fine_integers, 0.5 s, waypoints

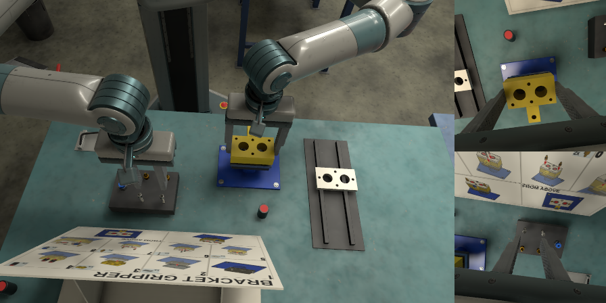R 616 -196 118, 0 0 -100, -34 -94 0, 42. L 585 46 100, 0 0 -100, -34 -94 1, 99. Base. Camera 944 -152 756, -48 18 -86, 30 95 3
61558,-19619,11823,-30895,5487,-5,4233,58519,4601,9982,30899,-5394,-13,9946,0,0,0

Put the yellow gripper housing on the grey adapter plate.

61540,-19621,11831,-30905,5487,-9,4233,58544,4580,9275,30900,-5397,-17,8944,-6,-3,-1
